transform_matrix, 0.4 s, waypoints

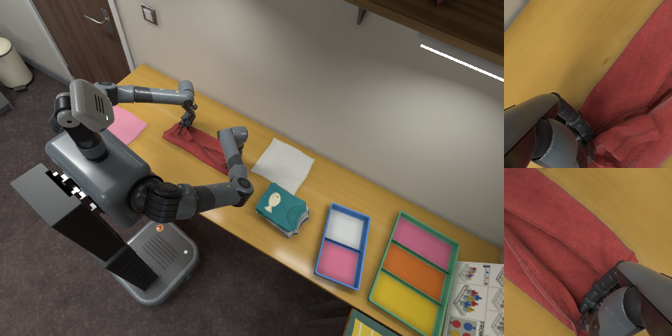R 515 -108 856, -70 -12 -70, 69 12 -71, 0, tips 16 45 121, 24 58 125, 6 57 125, -13 54 121. L 531 222 873, -71 2 -71, -70 2 71, 0, tips 17 -47 120, 25 -59 125, 6 -58 124, -13 -56 121. Base. Camera -64 -559 2115, 45 24 -86, 63 -77 11
right matrix: -0.171 0.694 -0.699 0.515 0.985 0.119 -0.122 -0.108 -0.001 -0.710 -0.704 0.856; gripper: 0.000; thumb: 0.016 0.045 0.121; index: 0.024 0.058 0.125; middle: 0.006 0.057 0.125; ring: -0.013 0.054 0.121
left matrix: -0.033 -0.705 -0.709 0.531 -0.999 0.025 0.022 0.222 0.002 0.709 -0.705 0.873; gripper: 0.000; thumb: 0.017 -0.047 0.120; index: 0.025 -0.059 0.125; middle: 0.006 -0.058 0.124; ring: -0.013 -0.056 0.121
base: 0.000 0.000 0.000

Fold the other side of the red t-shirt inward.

right matrix: -0.171 0.805 -0.568 0.513 0.985 0.140 -0.099 -0.109 0.000 -0.577 -0.817 0.862; gripper: 0.020; thumb: 0.017 0.028 0.124; index: 0.025 0.066 0.124; middle: 0.006 0.066 0.124; ring: -0.014 0.066 0.121
left matrix: -0.018 -0.814 -0.580 0.525 -1.000 0.013 0.012 0.216 -0.002 0.581 -0.814 0.877; gripper: 0.020; thumb: 0.017 -0.027 0.124; index: 0.025 -0.065 0.124; middle: 0.006 -0.066 0.124; ring: -0.014 -0.066 0.121
